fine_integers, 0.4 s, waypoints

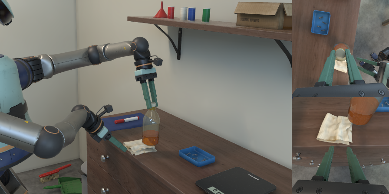R 422 230 33, 54 48 -69, 64 -77 -4, 33. L 532 262 205, 28 -19 -94, -53 -85 2, 24. Camera 727 -935 581, -17 95 -28, 98 19 3
42210,23012,3274,-24967,-8797,-10413,3255,53198,26238,20482,28785,-8132,4879,2439

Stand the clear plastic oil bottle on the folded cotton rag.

42193,23014,3246,-24964,-8798,-10410,3255,58209,21487,20212,28784,-8123,4980,1008
